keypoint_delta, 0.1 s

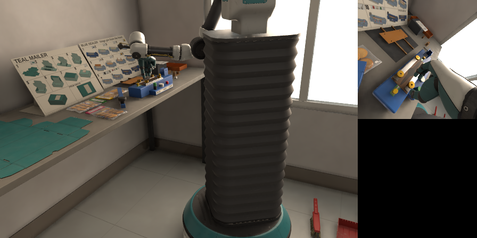R -196 385 1571, 0 100 0, 28 0 96, 37, tips 15 20 124, 24 73 125, 6 73 125, -10 41 66, -22 39 60. Base. Camera 1277, -2 38 92, 100 5 0

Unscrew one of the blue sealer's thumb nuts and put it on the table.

R500519500502499504500499496t500500500m500500500r500500500l500500500 B500500500
